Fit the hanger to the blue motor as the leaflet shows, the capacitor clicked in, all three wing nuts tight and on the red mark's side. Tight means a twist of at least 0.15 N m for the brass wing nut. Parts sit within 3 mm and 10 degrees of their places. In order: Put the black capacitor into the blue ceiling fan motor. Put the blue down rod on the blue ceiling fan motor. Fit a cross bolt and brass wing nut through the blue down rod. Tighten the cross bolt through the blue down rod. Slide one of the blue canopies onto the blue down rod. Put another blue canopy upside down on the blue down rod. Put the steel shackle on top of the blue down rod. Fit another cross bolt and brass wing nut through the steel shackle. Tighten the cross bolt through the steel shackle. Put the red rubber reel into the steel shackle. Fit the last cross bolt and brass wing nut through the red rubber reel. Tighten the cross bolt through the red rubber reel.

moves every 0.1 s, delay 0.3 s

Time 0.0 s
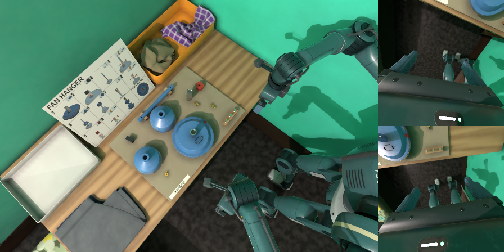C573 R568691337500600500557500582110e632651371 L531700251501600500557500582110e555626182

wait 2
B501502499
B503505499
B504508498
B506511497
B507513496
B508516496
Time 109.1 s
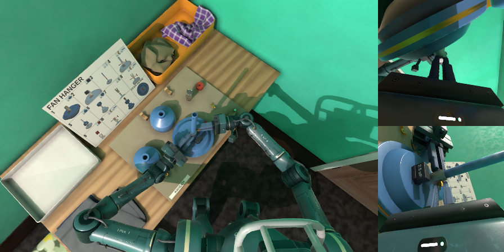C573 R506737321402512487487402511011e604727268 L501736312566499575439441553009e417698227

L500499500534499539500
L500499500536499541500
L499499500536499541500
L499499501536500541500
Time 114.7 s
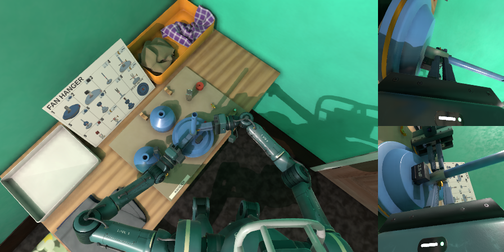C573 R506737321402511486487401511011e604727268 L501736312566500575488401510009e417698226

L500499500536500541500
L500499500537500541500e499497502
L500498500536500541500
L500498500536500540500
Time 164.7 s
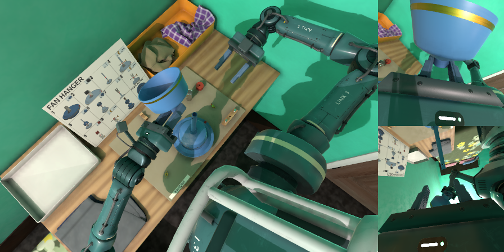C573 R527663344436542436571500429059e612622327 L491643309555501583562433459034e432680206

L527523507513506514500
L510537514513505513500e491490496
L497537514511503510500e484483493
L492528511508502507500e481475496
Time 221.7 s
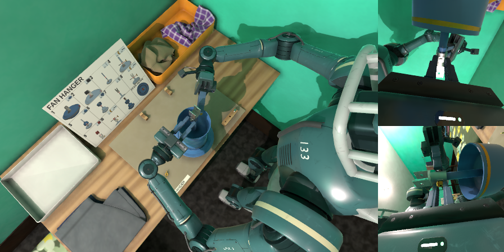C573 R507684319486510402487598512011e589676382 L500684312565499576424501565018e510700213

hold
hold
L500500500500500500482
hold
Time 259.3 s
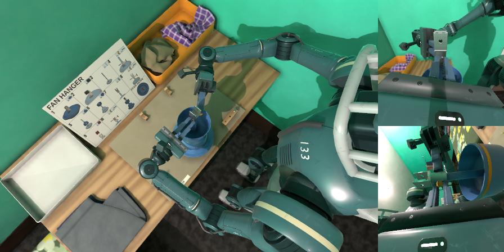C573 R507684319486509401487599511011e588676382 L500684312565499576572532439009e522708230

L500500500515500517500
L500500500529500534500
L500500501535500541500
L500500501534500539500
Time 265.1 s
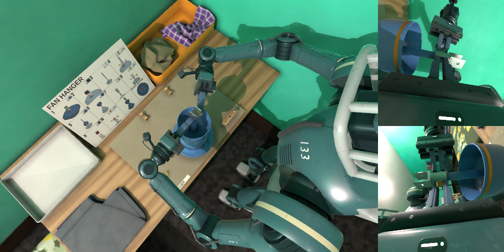C573 R507684319486509401487599511011e588676382 L500684312565499576505400495009e516705221

L500501501515500517500
L500501501529500534500
L500501500535500541500
L500501500535500541500
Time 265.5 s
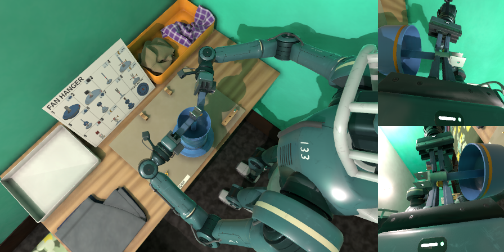C573 R507684319486509401487599511011e588676382 L500684312565500576510401491009e517705222

L500501500536500542500
L500500501536500542500
L500500501536500541500
L500500501534499540500
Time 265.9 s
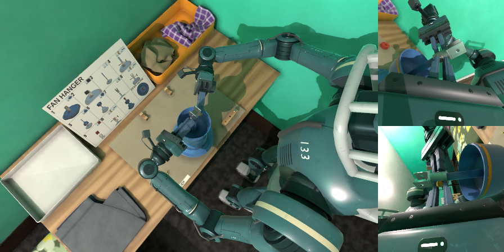C573 R507684319486509401487599511011e588676382 L500684312565499576555431453010e519707226

L500500500522499526500
hold
hold
hold
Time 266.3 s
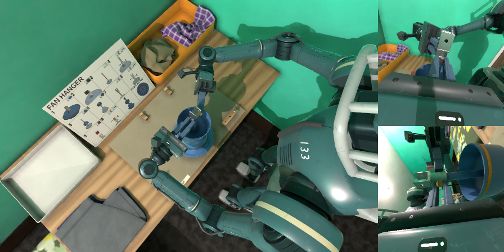C573 R507684319486509401487599511011e589676382 L500684312565499576576507436010e522708229

R500500500500500500514 L500500501500500500514
R500500500500500500509 L500500500500500500509
hold
L500500500
R500500502500500500504 L498500498
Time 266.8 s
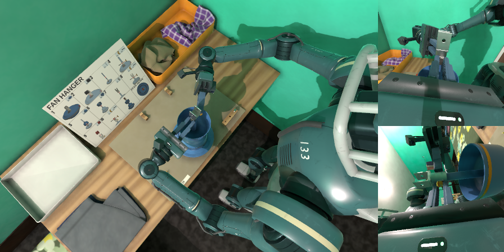C573 R507684319486509401487599511014e588676382 L500684312565500576576512436010e522708230

R501499507 L495500494
R502498517500500500503 L489500487500500500503
R503497527 L482500479
R506497535 L479498471
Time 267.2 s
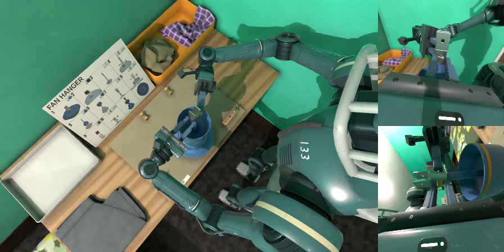C573 R507684319486509401487599511023e588676382 L500684312565499576576512436019e522708230

R511497541 L481497462e490493476
R516498541e515501507 L491493456e495493465
R521500535 L505488453e505496461
R521502525 L518484453
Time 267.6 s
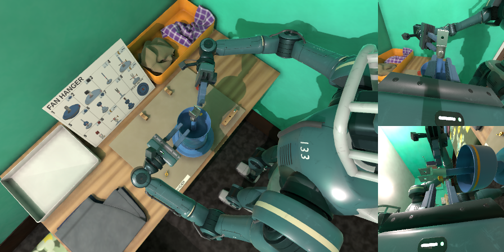C573 R508683329486509401487599511026e591675384 L494684304564500576576512436022e519706226

R516500517 L527482456
R509500509 L530483463e521495459
R504500504 L529485469e520492461
R501500501 L523489477e517495474
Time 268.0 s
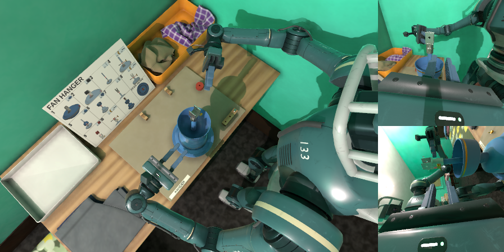C573 R516683344486509401487599511026e598674387 L494679285564500577576512436022e521705210

R500500501 L515492484
L508495491
L504498495
L502499498
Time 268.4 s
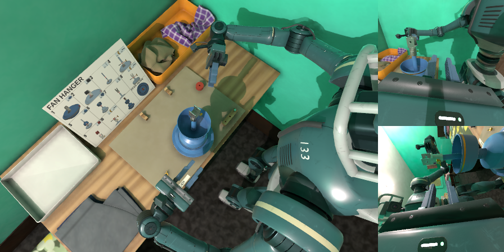C573 R519683346486509401487599511026e600674388 L505673271564500577576512436022e529703196

hold
hold
hold
R500503500 L500502500
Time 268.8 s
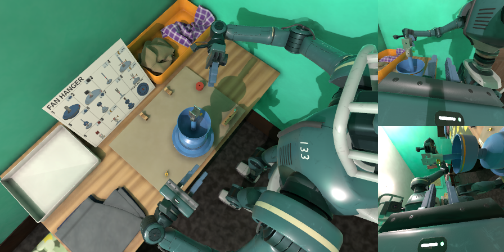C573 R518683346486509401487599511026e600674388 L508671269565500576576512436022e531703194

R500509500e501508500 L500509500e500508500
R500517500e501517500 L500517500e500517500
R500524500e501523500 L499524500e500523500
R500527500e500524499 L499527500e502523500
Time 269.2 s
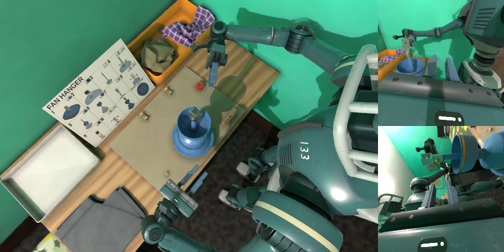C573 R518683347486509401487599511026e600674388 L508672269565500576576512436022e531703194

R500525500e500523499 L500525500e501522500
R500523500e500522500 L501523500e501522500
R500519500e501521501 L500519500e499521500
R500513500e501518502 L500513500e497519500
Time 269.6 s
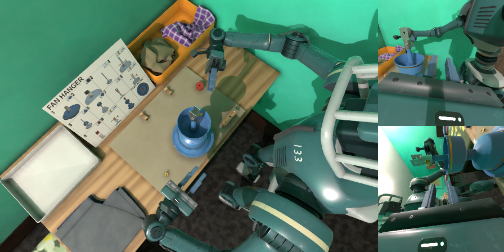C573 R518694346486509401487599511026e600682388 L508682269565500576576512436022e532711194

Le497510500
hold
hold
hold
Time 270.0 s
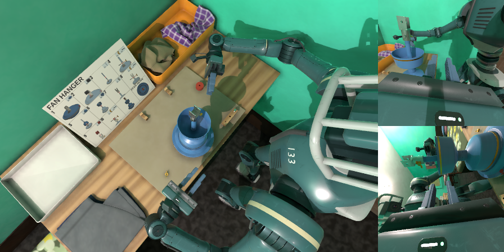C573 R518700346486509401487599511026e600691388 L508689269565500576576512436022e532720194

hold
R500504503502501502500
R500507507505501504500
R500512513508501508500
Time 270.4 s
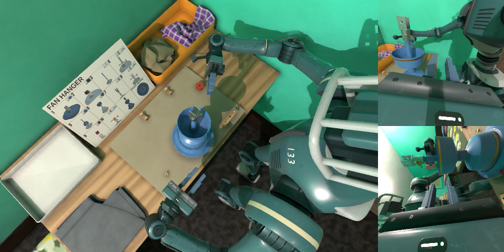C573 R518700346486509401487599511026e600692388 L508689269565500576576512436022e531720194

R500517518511501511506
R500520523513501513500
R500520525514501514513
R501521525514501514500
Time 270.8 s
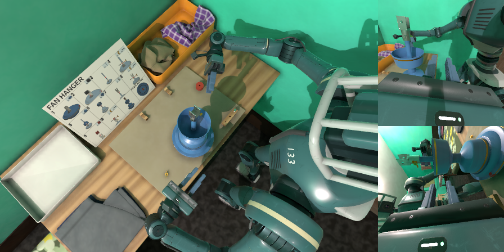C573 R518703349484515402481597517026e600691388 L508689269565500576576512436022e531720194

R501522524515500513507
R500522524515499513500
R499521525515498513507
R500523525515498513500
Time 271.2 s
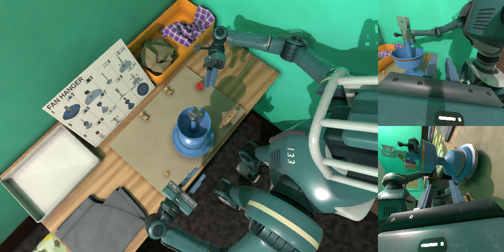C573 R519713361478532408462584538044e602690389 L508689269565500576576512436022e531720194

R500523524515497513507
R500524523516497512500e502496503
R499524523516496512505
R499524523516496511500
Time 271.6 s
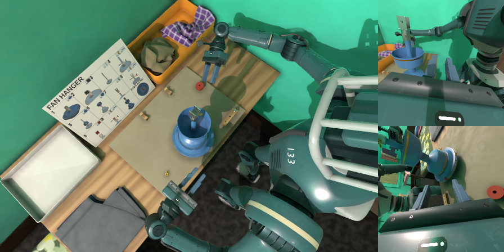C573 R519722371473546416446565553058e603689390 L508689269565500576576512436022e531720194

R497525521516495511500
R497526520516495510500
R497528518517494510500
R496529515517494509500
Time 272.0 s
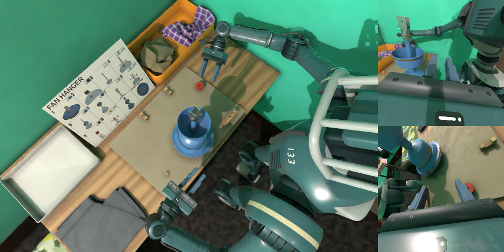C573 R519732381469560426433542562066e603689390 L508689269565500576576512436022e531720194

R495529512516494508500
R494526508514495507500
R494522505513495506500
R496515502510496504500
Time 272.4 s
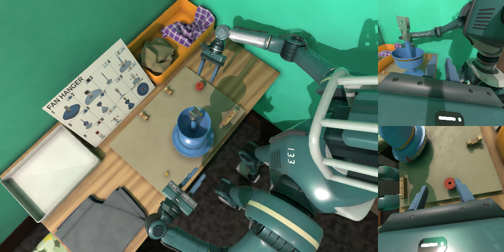C573 R517744388466572439423517562066e602690390 L508689269565500576576512436022e531720194

R498509500506498502500
R499505500503499501500
R499503500
hold
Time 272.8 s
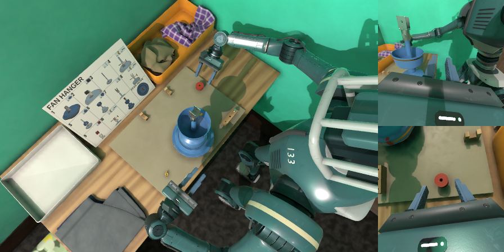C573 R515752389465578449419501558066e602692388 L508689269565500576576512436022e531720194

R500500500
hold
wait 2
R499502499
R498505497
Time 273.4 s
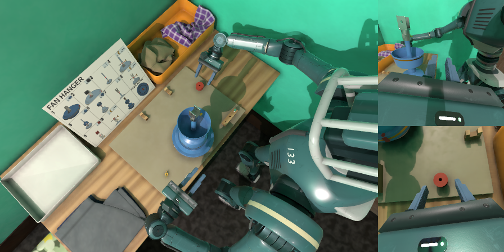C573 R515753390465579450418500558066e602692388 L508689269565500576576512436022e531720194

R496509494
R495513492
R494515491e494503496
R494514491
R494511493
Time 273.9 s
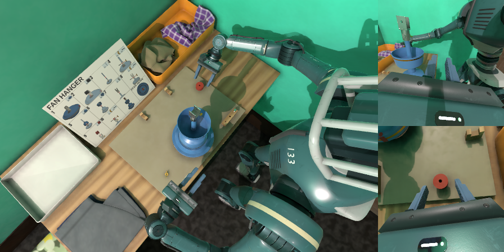C573 R514755388465579450418500558066e601693387 L508689269565500576576512436022e531720194

R496508495
R498505497
hold
R500502499
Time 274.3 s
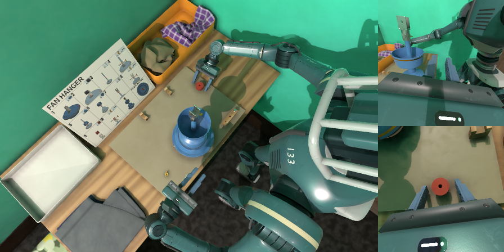C573 R512761385465579450418500558066e598695385 L508689269565500576576512436022e531720194

R500502499500501500460
R500502499500501500460
R500502499500500500460
R500502499500500500460
R500502500500500500460
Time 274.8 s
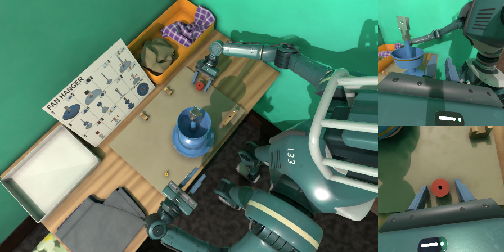C573 R511761384464579450418500558065e597696385 L508689269565500576576512436022e531720194

R500502500500500500460
hold
hold
hold
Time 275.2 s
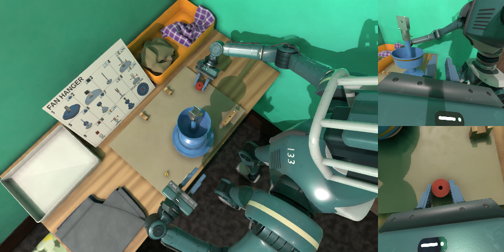C573 R511761384464579450419500558039e597696385 L508689269565500576576512436022e531720194

hold
R500499500
R500495500
R500488500
R499482500500501500500
R500487500498505496500
R500495500494512492500
R500500500489522486500
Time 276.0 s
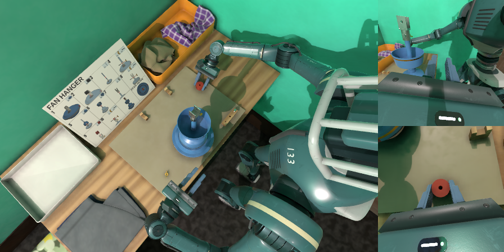C573 R511759384464579450419500558039e598695386 L508689269565500576576512436022e531720194

R500500500485532480500
R500500500483538475500
R500500500482540474500e499495502
R500500500481542473500
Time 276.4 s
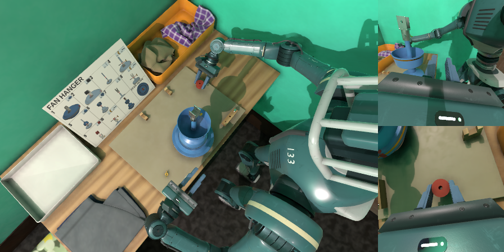C573 R511756384464579450427509567039e599694387 L508689269565500576576512436022e531720194

R500500500481542473500
R500500500481542473500
R500498500482540474500
R500493498487528482500
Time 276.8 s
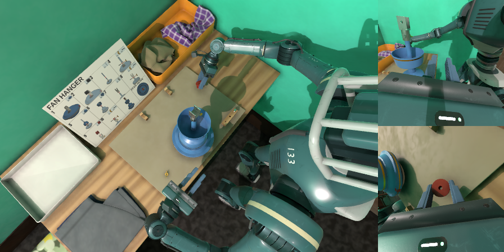C573 R511756384464579450481546587039e599692387 L508689269565500576576512436022e531720194

R499485495493514492500
R499472489494510495500e510489509
R498461484492511494500e512485511
R498453480491513493500
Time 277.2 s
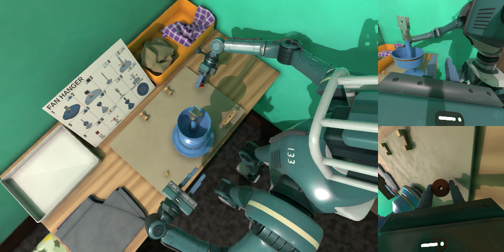C573 R511755384464579450550561561039e599692388 L508689269565500576576512436022e531720194

R498452478491514492500
R497451476490515492500
R497452475490514492500
R497452475490514492500
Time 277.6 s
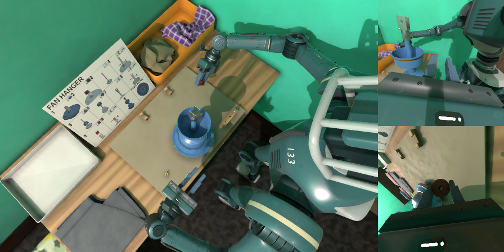C573 R510740378462577448564562546039e604687392 L508689269565500576576512436022e531720194

R497452474490514492500e500482506
R498453474489514491500
R497453474489514491500
R497453473489514491500
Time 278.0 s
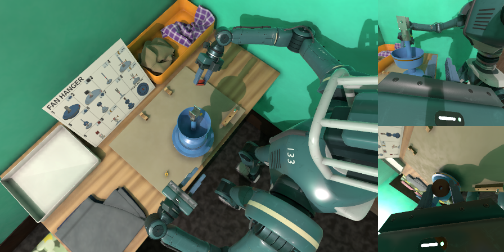C573 R509719367460574447578558522039e606681395 L508689269565500576576512436022e531720194

R497453471490514491500
R497454471490514491500
R497455471489514491500
R496455470489513491500
